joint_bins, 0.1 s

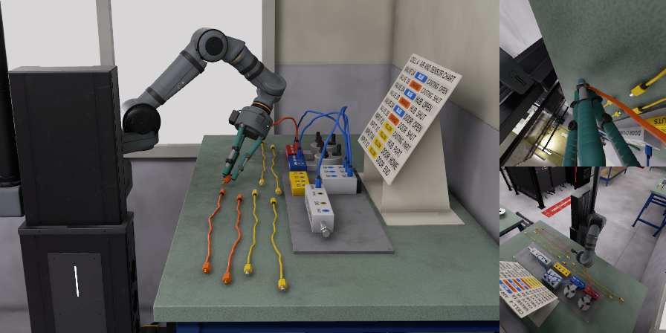R joints 50 18 40 93 -51 103 -142, 157 -371 905, -52 43 -74, 57 -47 -67, 18. Torso joints 684. Base. Camera -1540 -414 1444, 96 -1 -29, -1 -100 -1

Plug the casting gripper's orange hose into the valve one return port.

131 126 122 118 123 140 124 0 128 128 128 128
